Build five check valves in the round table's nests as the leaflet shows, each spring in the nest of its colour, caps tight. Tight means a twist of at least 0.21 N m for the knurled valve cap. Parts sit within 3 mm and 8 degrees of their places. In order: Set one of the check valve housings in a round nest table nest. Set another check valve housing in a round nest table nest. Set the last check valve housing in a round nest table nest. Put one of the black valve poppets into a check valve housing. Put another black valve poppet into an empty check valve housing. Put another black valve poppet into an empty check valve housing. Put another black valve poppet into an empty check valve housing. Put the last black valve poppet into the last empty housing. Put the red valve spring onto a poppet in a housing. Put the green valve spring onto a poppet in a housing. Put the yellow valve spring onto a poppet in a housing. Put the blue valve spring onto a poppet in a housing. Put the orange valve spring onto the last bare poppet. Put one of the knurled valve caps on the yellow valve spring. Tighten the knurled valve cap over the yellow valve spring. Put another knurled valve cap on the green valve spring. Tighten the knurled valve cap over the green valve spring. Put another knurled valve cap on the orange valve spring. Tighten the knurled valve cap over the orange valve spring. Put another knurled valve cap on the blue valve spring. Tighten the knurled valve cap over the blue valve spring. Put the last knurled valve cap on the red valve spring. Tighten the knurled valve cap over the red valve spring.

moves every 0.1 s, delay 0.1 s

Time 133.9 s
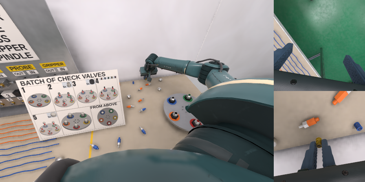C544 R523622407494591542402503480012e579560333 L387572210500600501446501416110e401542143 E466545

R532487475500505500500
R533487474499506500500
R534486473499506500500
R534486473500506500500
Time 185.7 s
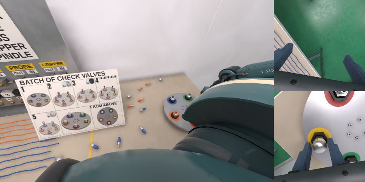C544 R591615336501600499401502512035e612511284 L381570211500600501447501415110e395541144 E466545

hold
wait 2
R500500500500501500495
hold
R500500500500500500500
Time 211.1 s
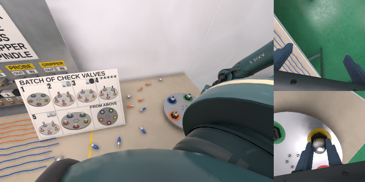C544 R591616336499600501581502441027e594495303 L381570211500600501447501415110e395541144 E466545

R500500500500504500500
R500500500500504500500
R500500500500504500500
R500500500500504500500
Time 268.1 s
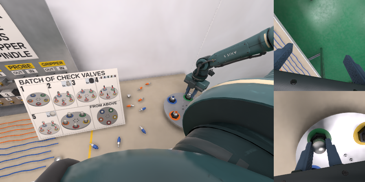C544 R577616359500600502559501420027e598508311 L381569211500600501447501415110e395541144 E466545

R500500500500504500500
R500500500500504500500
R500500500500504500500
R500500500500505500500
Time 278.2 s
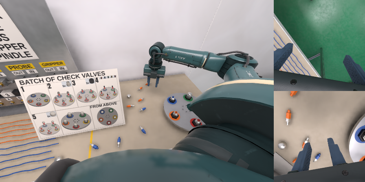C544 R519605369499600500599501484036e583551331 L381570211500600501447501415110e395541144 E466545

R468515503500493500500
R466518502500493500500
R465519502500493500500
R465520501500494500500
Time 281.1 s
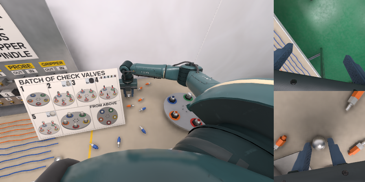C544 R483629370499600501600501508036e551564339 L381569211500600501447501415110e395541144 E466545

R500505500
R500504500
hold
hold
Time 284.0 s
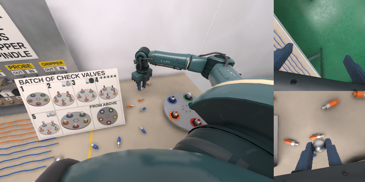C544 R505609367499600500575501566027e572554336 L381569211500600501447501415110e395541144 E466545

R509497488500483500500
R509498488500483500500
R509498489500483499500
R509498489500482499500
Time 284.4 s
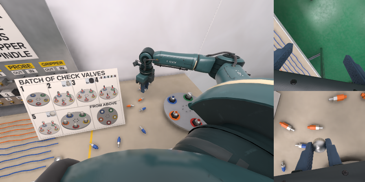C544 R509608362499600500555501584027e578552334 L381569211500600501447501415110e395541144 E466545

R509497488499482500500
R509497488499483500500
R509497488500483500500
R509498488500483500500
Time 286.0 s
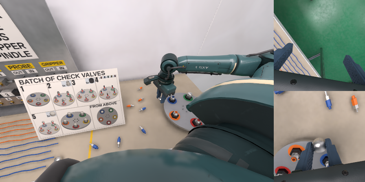C544 R530606341501600499453502588027e599542318 L381569211500600501447501415110e395541144 E466545

R518501486500483500500
R518501486500482500500
R518500486500482500500
R519500486500482500500
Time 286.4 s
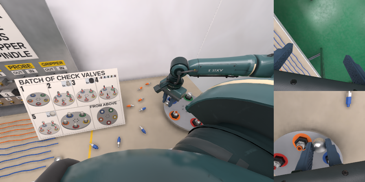C544 R538606335501600499431501572027e606537310 L381569211500600501447501415110e395541144 E466545

R518501487499483500500e512490479
R517501487499483499500
R516501489500483499500
R513503491500484500500
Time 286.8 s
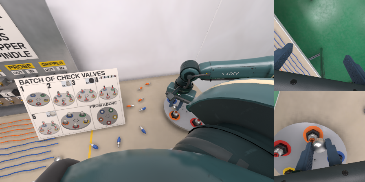C544 R545606329502600499414502552027e611532301 L381569211500600501447501415110e395541144 E466545

R508507494500485500500
R503510497500487500500
R501509500500490500500
R501506500500492500500
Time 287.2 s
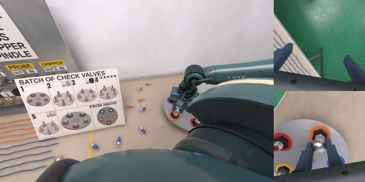C544 R548610327502600500405502532027e612529298 L381569211500600501447501415110e395541144 E466545

R500503500
hold
hold
hold
hold
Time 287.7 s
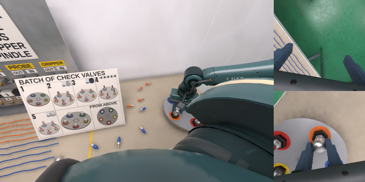C544 R548611327502600500404502527027e612529298 L381569211500600501447501415110e395541144 E466545

hold
R499501500
R499502500
R500502500
R500502500
hold
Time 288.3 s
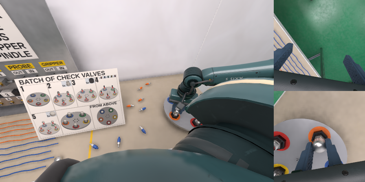C544 R548612327502600500404502528027e612530299 L381569211500600501447501415110e395541144 E466545

R500502500
R500502500
R500502500
R500502501
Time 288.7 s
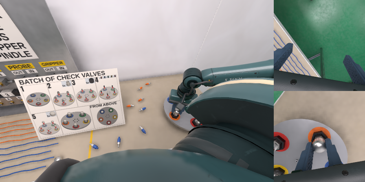C544 R548612327502600500404502528027e611530299 L381569211500600501447501415110e395541144 E466545

R500502500
R500502500
R500502500
R500502500
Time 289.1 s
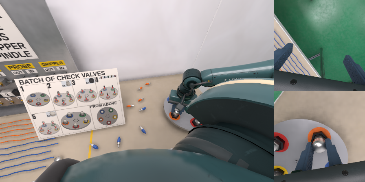C544 R548613327502600500404502528027e611530300 L381569211500600501447501415110e395541144 E466545

R500502500
R500502500
R500503500
R500500500
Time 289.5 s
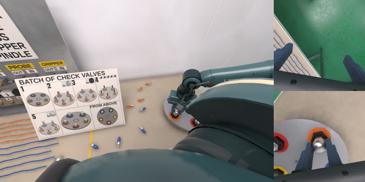C544 R548614327502600500404502527027e611530300 L381569211500600501447501415110e395541145 E466545

hold
hold
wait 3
R500500500500502500500
R500501500500512500500
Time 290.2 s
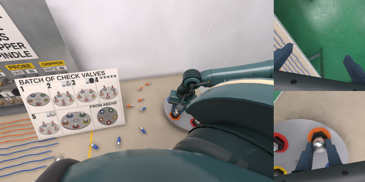C544 R548614327502600500404502528027e611530300 L381569211500600501447501415110e395541144 E466545

R500501500500524500500
R500502500500529500500
R500502500500530501500
R500502500500530501500
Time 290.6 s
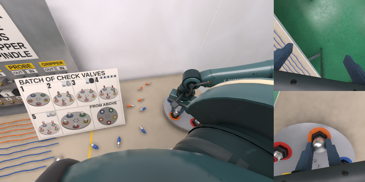C544 R548614327502600499416502554027e611530300 L381569211500600501447501415110e395541145 E466545

R500501500500530500500
R500501500500530500500
R500502500500530501500
R500502500500530501500
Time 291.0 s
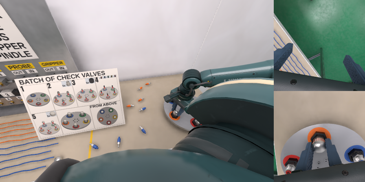C544 R548614327501600499447502585027e611530300 L381569211500600501447501415110e395541144 E466545

R499501500500530500500
R499501501500530500500
R500502501500530501500
R500502501500530501500
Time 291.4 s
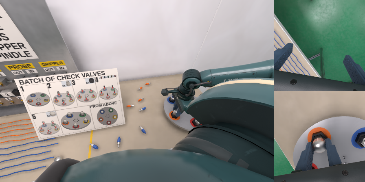C544 R548614327500600498490502600027e611530300 L381569211500600501447501415110e395541144 E466545

R500501501500530500500
R500501501500529500500
R500501501501530500500
R500502501501530500500
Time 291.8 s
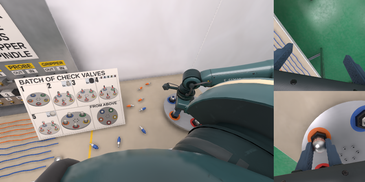C544 R548614327499600498534502594027e611530300 L381569211500600501447501415110e395541145 E466545

R500502501500530500500
R500501501500530500500
R500501501500530500500
R500502501501530500500
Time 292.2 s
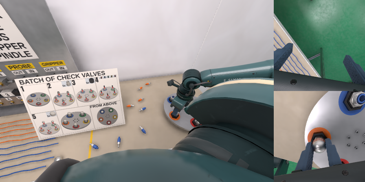C544 R548614327499600499572502570027e611530300 L381569211500600501447501415110e395541145 E466545

R500502501501530500500
R500501501500530500500
R500501501500530500500
R500501501501530500500
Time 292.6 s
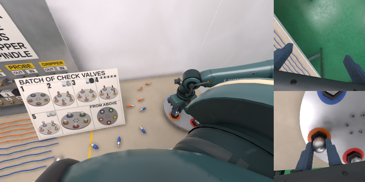C544 R549610325499600500595501531027e612526298 L381566210500600501447501415110e395538143 E466545

R500502501501530500500
R500502501500529500500
R500501501500530500500
R501501501500530500500
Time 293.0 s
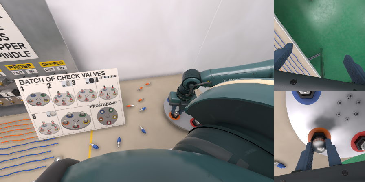C544 R549611325499600501600501492027e612526298 L381566210500600501447501415110e395538143 E466545

R501502501500530500500
R501502501500530500500
R501501501501529500500
R501501501501529500500
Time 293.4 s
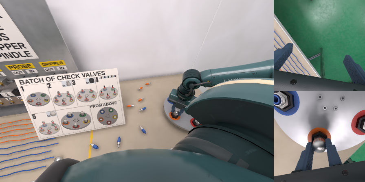C544 R549611325499600501586501449027e612526298 L381566210500600501447501415110e395538143 E466545

R501502501500530500500
R501502501500530500500
R501502501500530500500
R501501501500530500500
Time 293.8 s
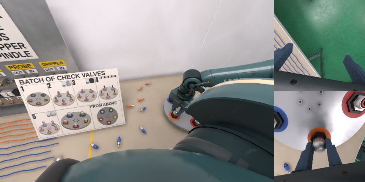C544 R549611325499600502551502414027e612526297 L381566210500600501447501415110e395538143 E466545

R501501501500530500500
R501502501500530499500
R501502501500528499500
R501502501500517500500
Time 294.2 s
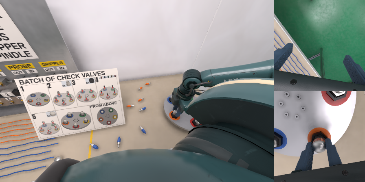C544 R548614327500600501514501401027e611530300 L381569211500600501447501415110e395541145 E466545

hold
hold
R500500500500500500500
hold
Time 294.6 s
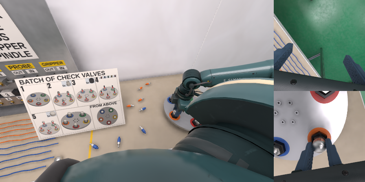C544 R548614327500600501493501400027e611530300 L381569211500600501447501415110e395541145 E466545

hold
hold
R500500500500500500514
R500500500500500500508
hold
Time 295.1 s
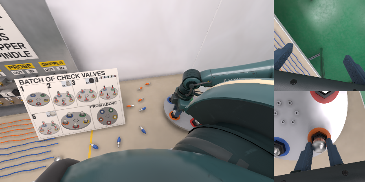C544 R547614327500600501493501400029e611530300 L381569211500600501447501415110e395541144 E466545

hold
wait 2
R501500501500498500500
R501500501501482500500
R500500500501461500500
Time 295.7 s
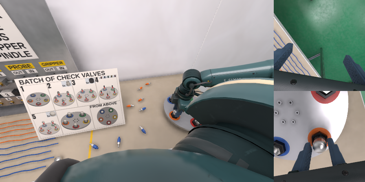C544 R548614327500600501497501400035e611530300 L381569211500600501447501415110e395541144 E466545

R500500500500449499500
R500500500500447499500
R500500500500447500500
R500500500500447500500
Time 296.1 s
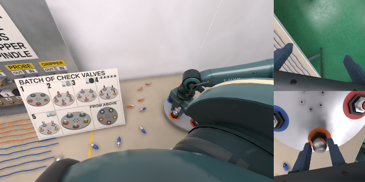C544 R548614327500600502558502419035e611529300 L381569211500600501447501415110e395541144 E466545

R500500500500446500500
R500500500500447500500e501501499
R500500500500447500500e501502499
R500500500500446500500
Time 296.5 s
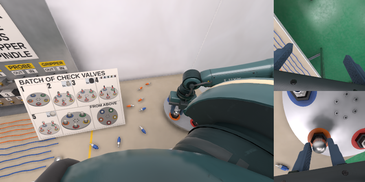C544 R548614327498600501600502495035e611529300 L381569211500600501447501415110e395541144 E466545

R500500500500447500500
R500500500500447500500
R500500500500447500500
R500500500500447500500
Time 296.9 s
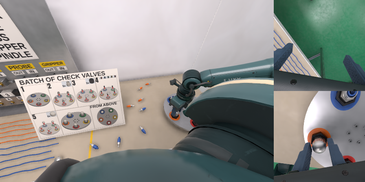C544 R548615327499600500580501560035e610528301 L381570211500600501447501415110e395541144 E466545

R500500500500447500500
R500500500500446500500
R501500500500446500500e500501499
R501500500500447500500e501502498
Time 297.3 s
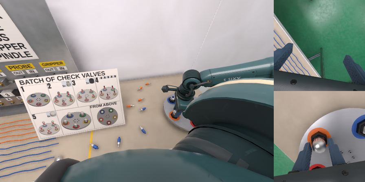C544 R548615327499600499512501599035e610527301 L381570211500600501447501415110e395541144 E466545

R500500500500447500500
R500500500500446500500
R500500500500446500500
R500500500500447500500
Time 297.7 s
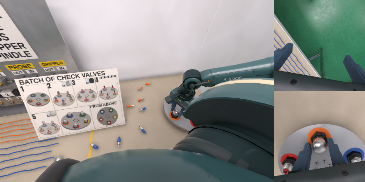C544 R548614327501600499430501571035e610527301 L381569211500600501447501415110e395541144 E466545

R500500500500447500500
R500500500500447500500
R500500500500447500500
R500500500500447500500e500502500
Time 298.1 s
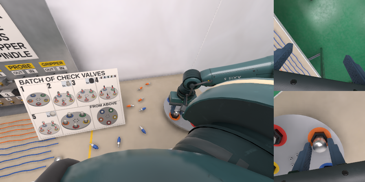C544 R548614327501600500400501500035e610526301 L381569211500600501447501415110e395541144 E466545

R500500500500447500500
R499500500500449500500
R500500500500465500500
R500500500500485500500
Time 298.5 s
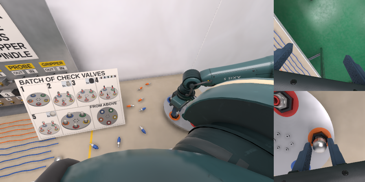C544 R548614327501600501428501431035e610526301 L381569211500600501447501415110e395541144 E466545

hold
hold
R500500500500500500488
hold
